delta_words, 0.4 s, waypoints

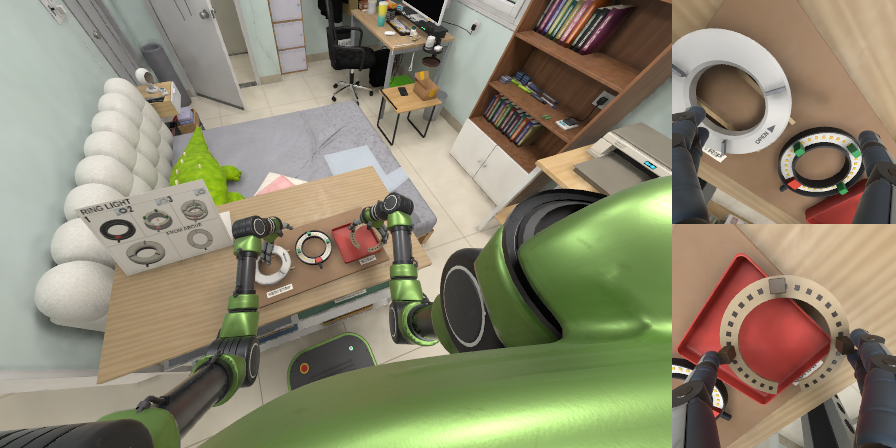R 133 820 465, 0 100 0, 93 0 -36, 126, tips 0 -77 145, 12 75 146, -12 74 146. L -225 821 414, 1 100 0, 46 0 89, 126, tips 0 86 139, 12 -84 141, -12 -84 141. Base. Camera 1705, 0 85 53, 100 0 0

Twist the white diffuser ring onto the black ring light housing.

R right 0 close 7t500512504i500490503m500491503 L left 8 near 1 ccw 3t500500500i500500500m500500500 B500500500
